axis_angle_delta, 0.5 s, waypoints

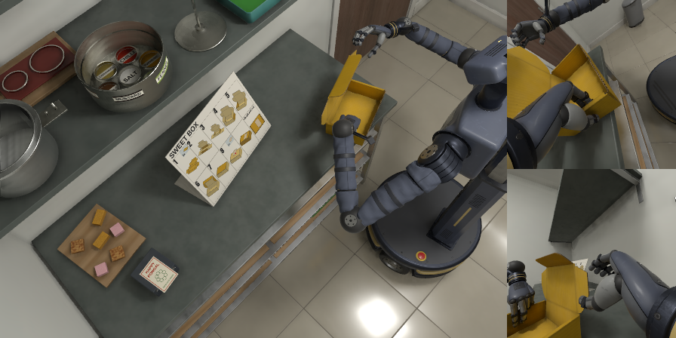R 540 -131 998, 0 96 -29, 64 22 73, 58, tips 15 10 124, 21 83 125, 4 83 125, -13 83 122, -27 85 109. L 406 161 860, 5 0 -100, -18 98 -1, 5, tips 15 -37 125, 22 -57 126, 2 -57 124, -10 -39 57, -21 -37 55. Base. Camera 43 1029 2392, 34 -31 -89, -79 -61 -9

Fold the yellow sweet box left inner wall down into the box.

right position: 2.7 -0.2 -1.8; rotation: -0.30 0.95 0.06 21.9; gripper: 5.7; thumb: 0.0 0.0 0.0; middle: 0.0 0.1 0.0; ring: 0.0 0.0 0.0; little: 0.0 0.0 0.0
left position: -0.1 0.1 -1.5; rotation: -0.06 1.00 0.07 2.5; gripper: 0.0; thumb: 0.1 -1.9 -0.7; index: 0.0 0.2 -0.1; middle: 0.0 0.2 -0.2; ring: 0.0 0.1 0.6; little: 0.1 0.0 0.0
base: 0.0 0.0 0.0
